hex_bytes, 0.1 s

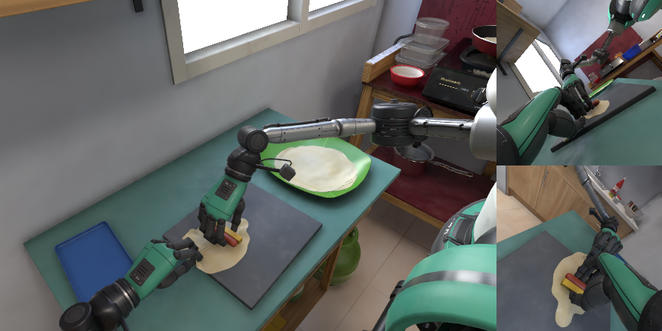R -46 578 445, -2 100 -3, -60 -3 -80, 27, tips 15 25 124, 21 67 125, 4 67 125, -12 66 122, -28 63 110. L -114 577 379, 49 64 59, -42 77 -49, 0, tips 15 -43 123, 24 -56 125, 6 -56 124, -10 -42 58, -21 -41 52. Base. Camera 611, 0 65 76, 100 0 0

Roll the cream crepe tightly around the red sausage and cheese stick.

8078287FE800800800DDC800800800800800800800800800800800800800800800800800800800800800FFF800800800800800800800800800800800800800800800800800800
